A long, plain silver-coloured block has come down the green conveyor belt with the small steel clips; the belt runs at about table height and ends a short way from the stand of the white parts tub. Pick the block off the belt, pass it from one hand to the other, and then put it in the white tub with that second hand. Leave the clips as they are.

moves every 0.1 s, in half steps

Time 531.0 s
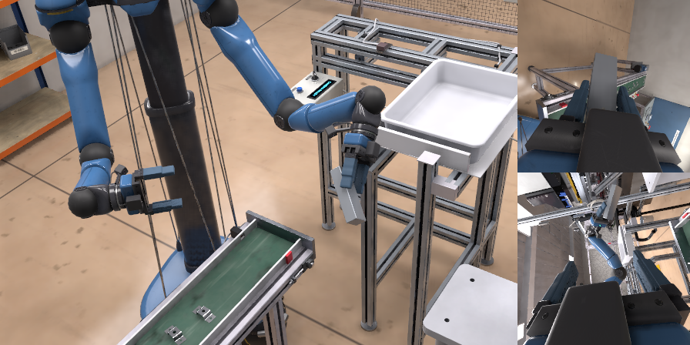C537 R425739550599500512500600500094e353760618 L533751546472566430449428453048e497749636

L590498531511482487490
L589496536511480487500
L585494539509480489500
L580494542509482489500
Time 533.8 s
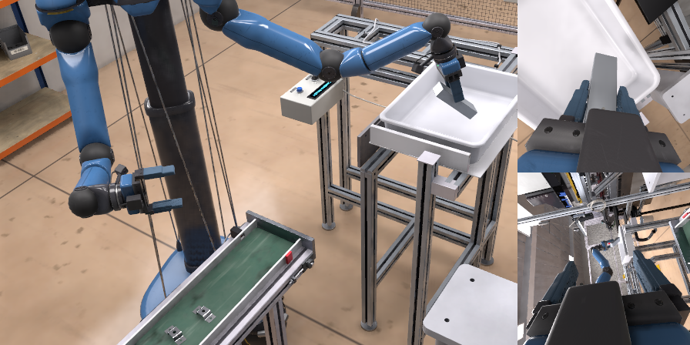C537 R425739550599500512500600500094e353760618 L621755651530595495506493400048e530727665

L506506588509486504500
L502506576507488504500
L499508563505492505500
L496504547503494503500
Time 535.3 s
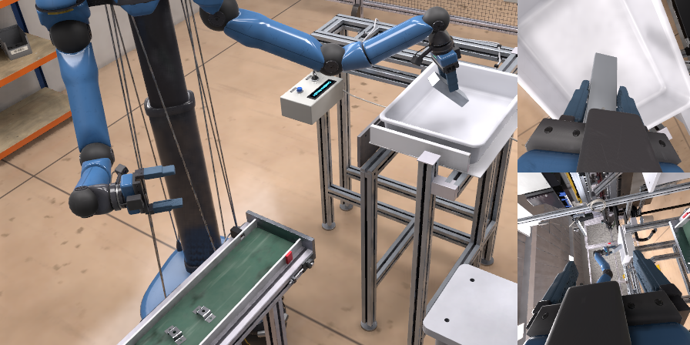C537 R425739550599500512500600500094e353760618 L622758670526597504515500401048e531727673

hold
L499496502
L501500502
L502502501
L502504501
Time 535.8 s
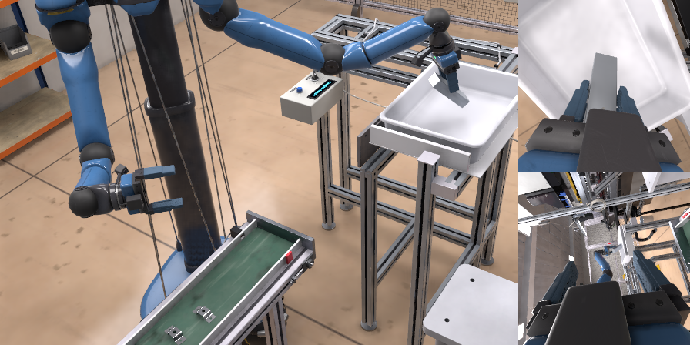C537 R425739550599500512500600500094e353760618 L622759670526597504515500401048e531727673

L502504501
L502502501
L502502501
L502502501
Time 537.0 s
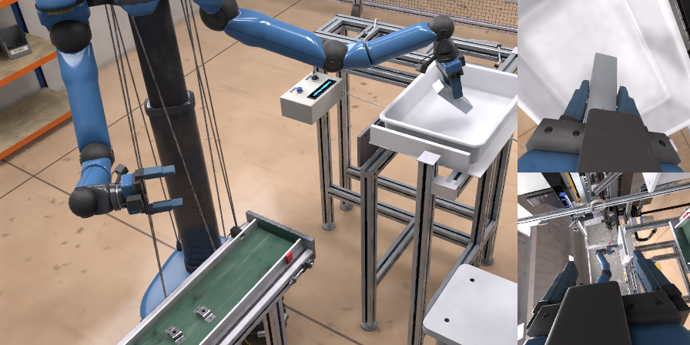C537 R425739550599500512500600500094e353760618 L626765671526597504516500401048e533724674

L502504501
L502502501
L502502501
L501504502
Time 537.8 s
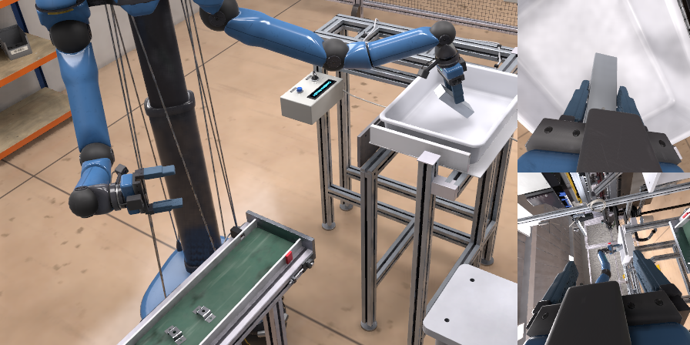C537 R425739550599500512500600500094e353760618 L627770671526597504515500401048e533724674

L496506501
L496506501
L498504501
L498504501
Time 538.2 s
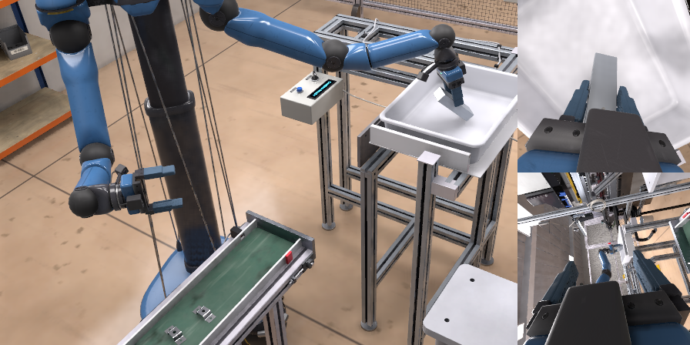C537 R425739550599500512500600500094e353760618 L627773671526597504516500401048e533724674

L498506501
L496506501
L496504501
L498504501
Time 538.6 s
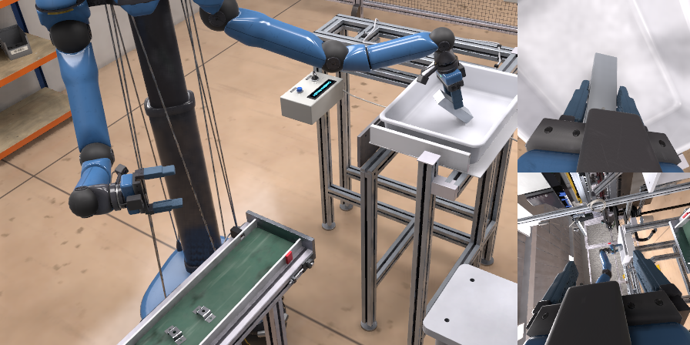C537 R425739550599500512500600500094e353760618 L627775671526597504515500401048e532725674

L498508499
L498512499
L499516498
L502502499501500502490
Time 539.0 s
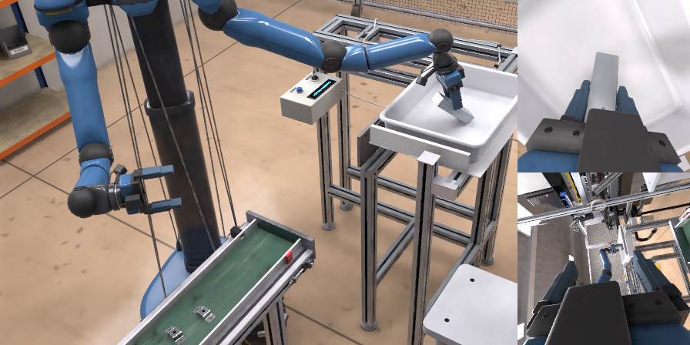C537 R424739550599500512500600500094e353760618 L627776671527596504516500401046e532725674

L500500500499500502490
L500500500499500502490
L500502500
hold
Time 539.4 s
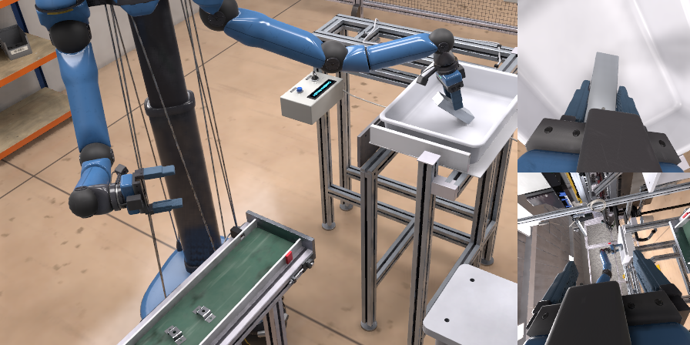C537 R425739550599500512500600500094e353760618 L627775671526596504516499401046e532725674

hold
hold
L496504501
L492506500
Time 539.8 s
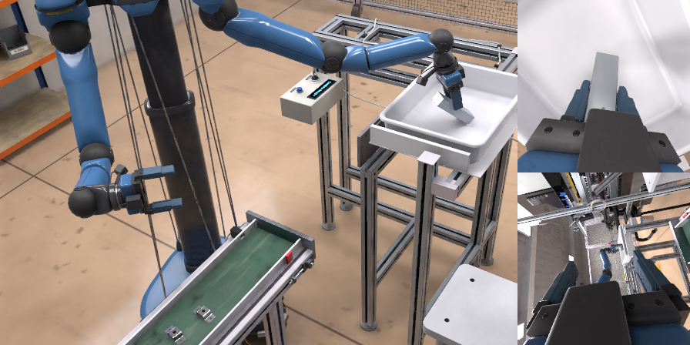C537 R425739550599500512500600500094e353760618 L627776671527596504516499401046e532726674

L487510499
L485510500499500504500
L487512499
L489510499
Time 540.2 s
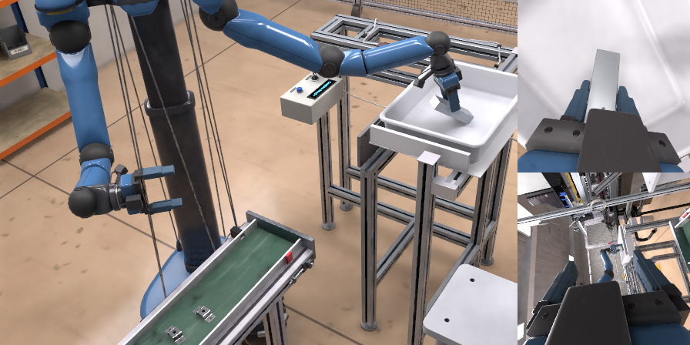C537 R425739550599500512500600500094e353760618 L625777671527596504515500401047e530729674

L489512499
L489512499
L491512498
L492512500
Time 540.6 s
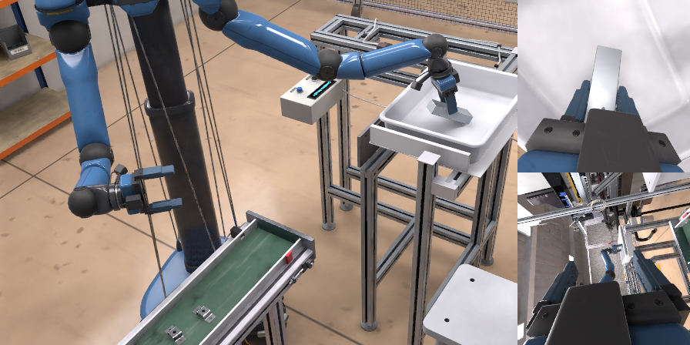C537 R424739550599500512500600500094e353760618 L623779670527596503515499401046e528732674

L492510502
L492512500
L492512500
L492512500
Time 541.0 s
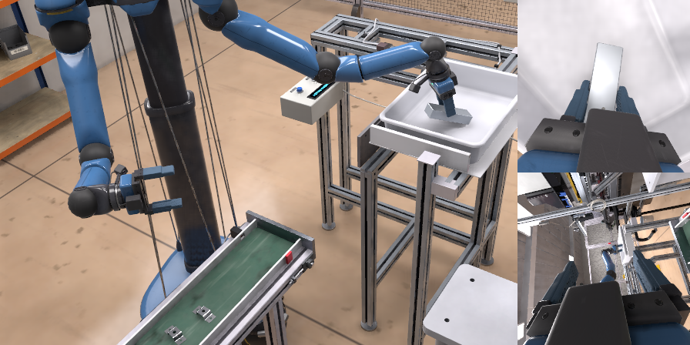C537 R424739550599500512500600500094e353760618 L622781670527596504515500401047e527734674

L492512500
L492512500
L494512500
L494512502
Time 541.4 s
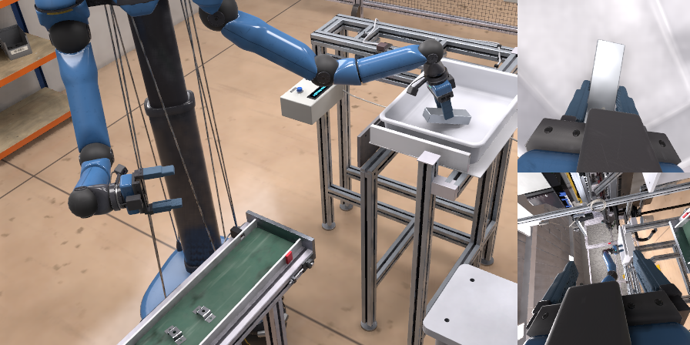C537 R425739550599500512500600500094e353760618 L620783670527596504515500401046e525736673

L496512501
L494514500
L496514499
L496514501
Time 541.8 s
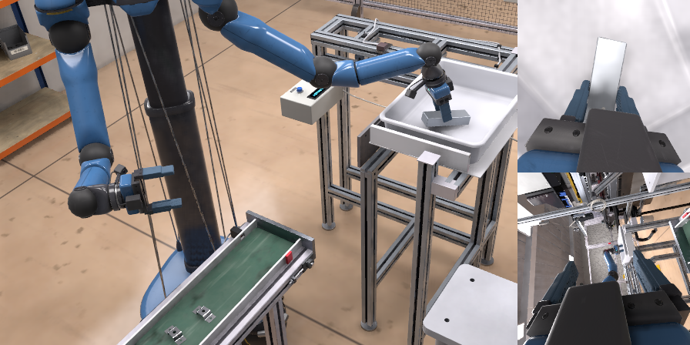C537 R424739550599500512500600500094e353760618 L619785670527596503515499401046e524737673

L498510501
L494514500
L494514502
L496510501499500504490
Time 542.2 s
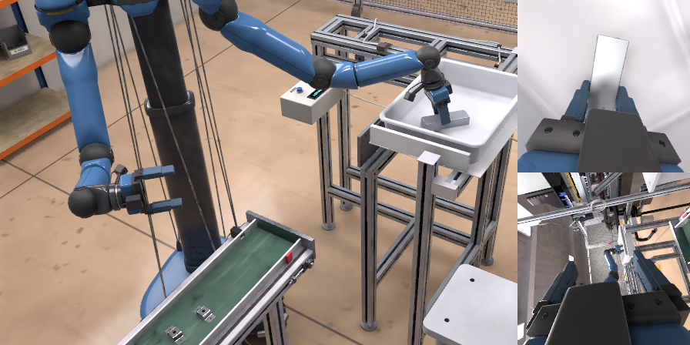C537 R424739550599500512500600500094e353760618 L618788670527596503515499401046e523739674

L498510501501500504490
L498512501501500502490
hold
L498514501
hold
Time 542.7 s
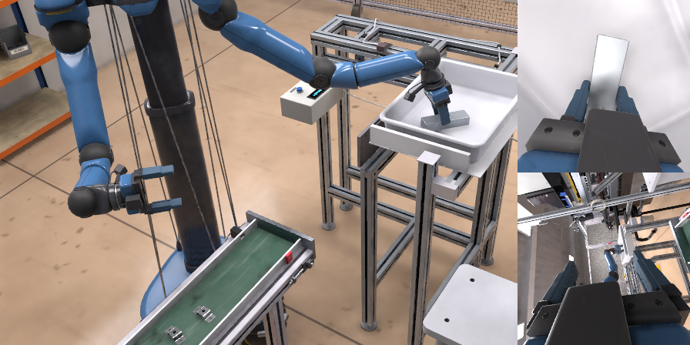C537 R424739550599500512500600500094e353760618 L618788670527596503515499401046e523738673

L502502499500500500500
L500502500501500502500
hold
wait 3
L498502501501500502540
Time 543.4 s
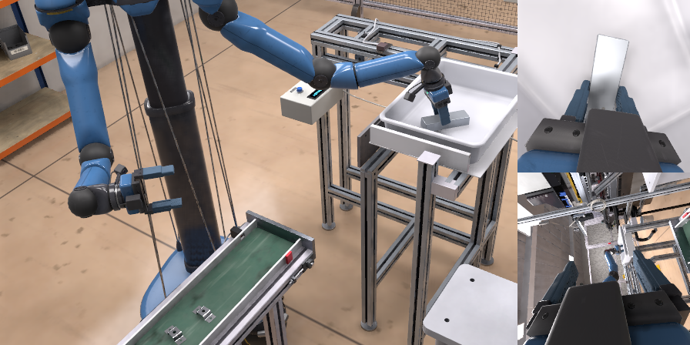C537 R424739550599500512500600500094e353760618 L618788670527596503515499401046e523739673

L498502501501500502540
L498502501501500502540
L498502501501500502540
L498502501501500502540
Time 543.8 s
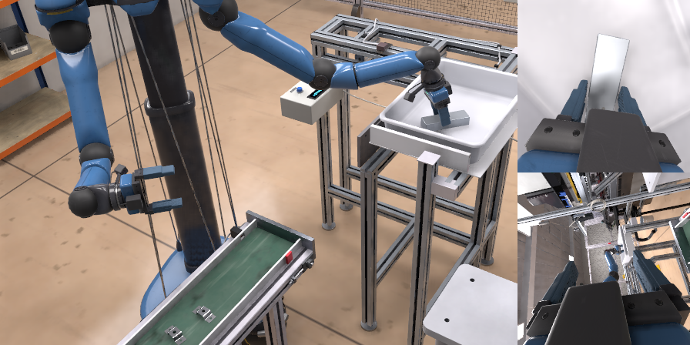C537 R425739550599500512500600500094e353760618 L618788670526596504515500401061e523739673

L500498500501500502534
hold
hold
hold
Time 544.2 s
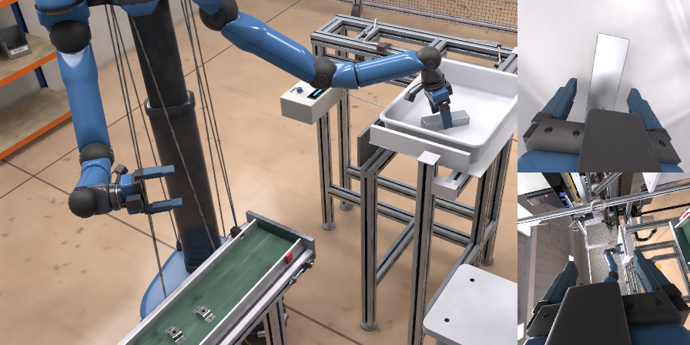C537 R425739550599500512500600500094e353760618 L618788670525597504515500401091e524738673

hold
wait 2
L500498500
L498490501
L498480501
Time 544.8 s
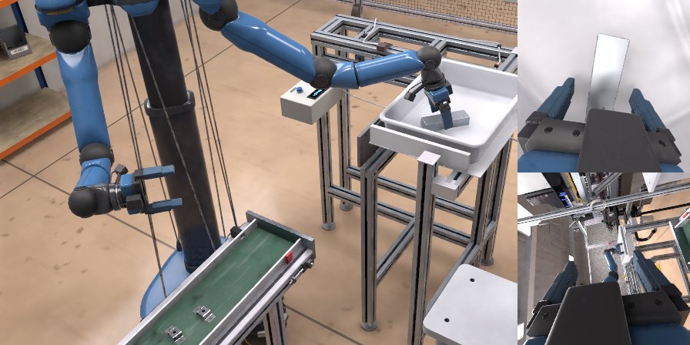C537 R425739550599500512500600500094e353760618 L618787670525597504515500401094e524738673

L496470501
L494460500
L491450498
L491440498
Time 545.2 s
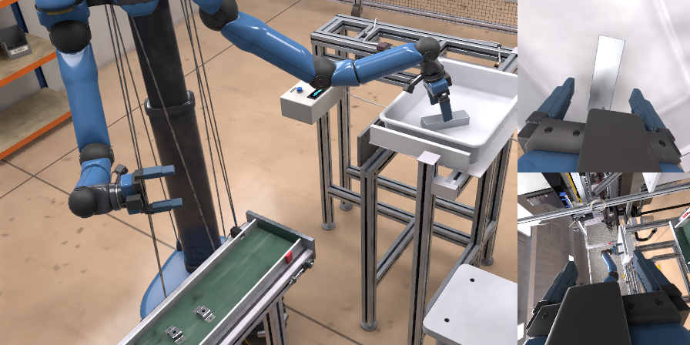C537 R425739550599500512500600500094e353760618 L616779669525597504515500401094e523738673

L491434498
L492434500
L492434500
L492436500
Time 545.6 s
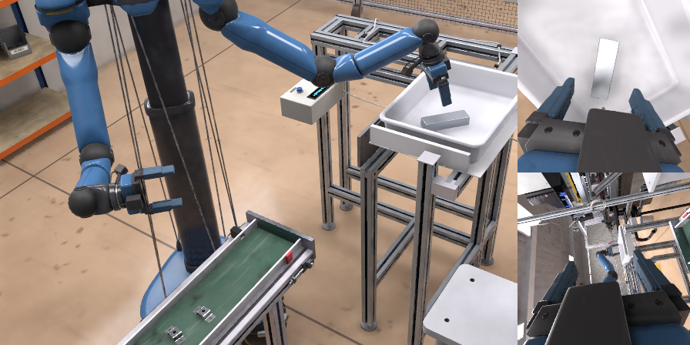C537 R425739550599500512500600500094e353760618 L615764669525597504515500401094e525736673

L493442498
L493452498
L494466500
L496476501
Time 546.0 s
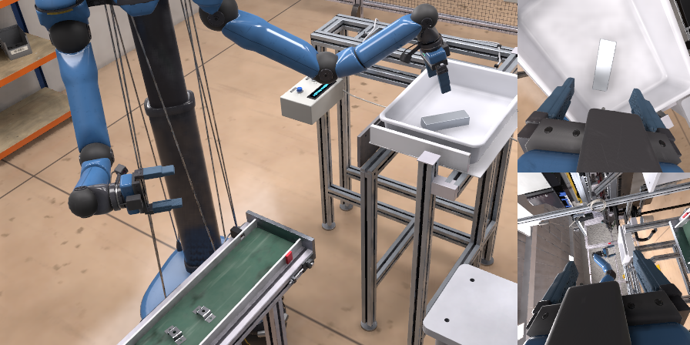C537 R425739550599500512500600500094e353760618 L613754669525597504515500401094e527733673

L498486501
hold
hold
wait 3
L500502500
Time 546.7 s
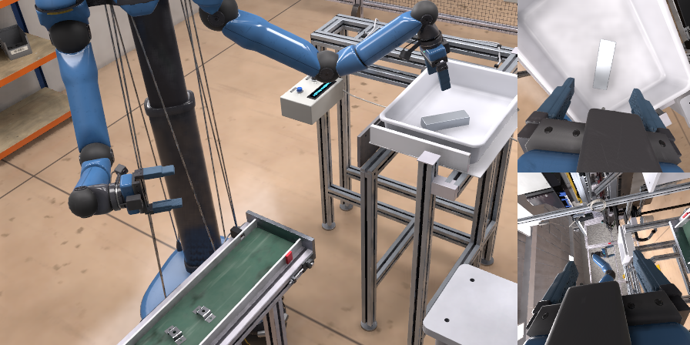C537 R425739550599500512500600500094e353760618 L613752669525597504515500401094e528732673

L500504500
L500504500
hold
L500500500
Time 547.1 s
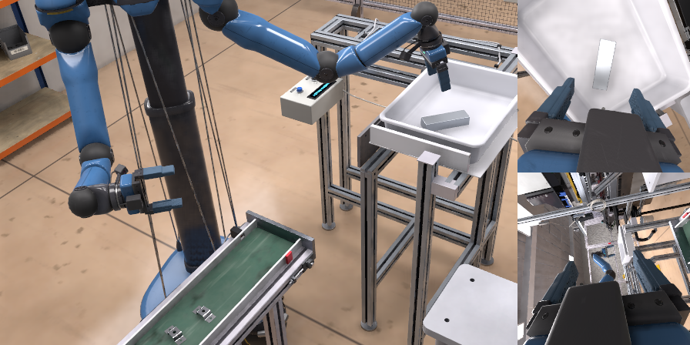C537 R425739550599500512500600500094e353760618 L613753669525597504515500401094e527733673

hold
hold
hold
hold
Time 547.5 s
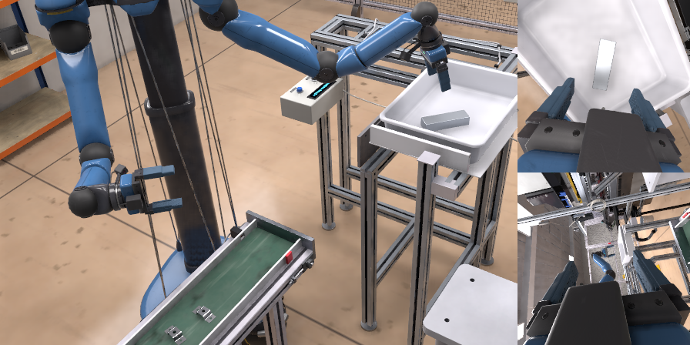C537 R425739550599500512500600500094e353760618 L613753669525597504515500401094e527733672

hold
hold
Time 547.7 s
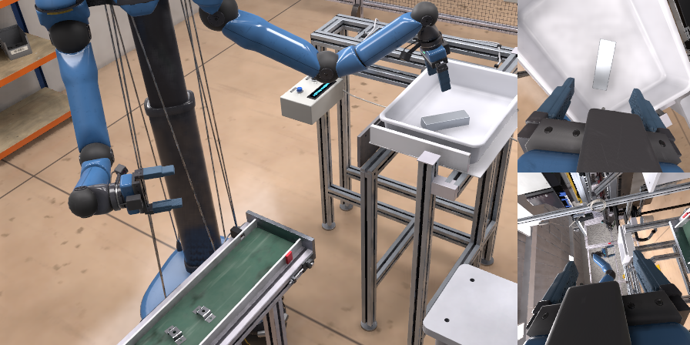C537 R425739550599500512500600500094e353760618 L613753669525597504515500401094e527733672

hold
hold
hold
hold
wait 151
done
